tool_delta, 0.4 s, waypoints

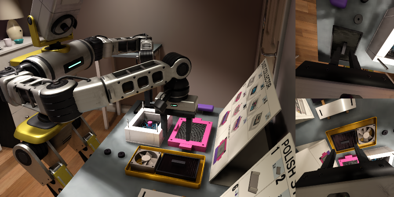R 62 410 618, 0 100 0, -94 0 35, 58. L -22 500 1036, 0 100 0, -33 0 -94, 26. Base. Camera 1351, -2 43 90, 100 6 0

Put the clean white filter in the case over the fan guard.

R500500500 L501499502500500500497 B500500500
